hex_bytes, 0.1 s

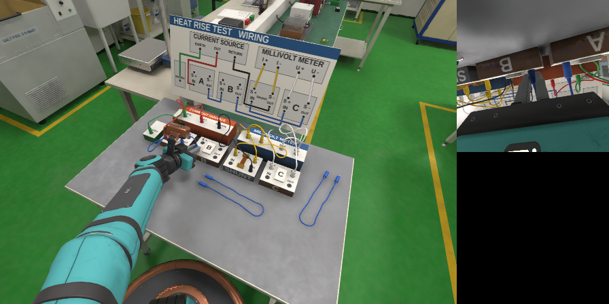R -115 629 551, 45 42 79, -87 0 50, 12. Camera 1484, 1 76 65, 100 -2 0

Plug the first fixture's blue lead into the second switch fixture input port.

8018008008027E87FDC1E
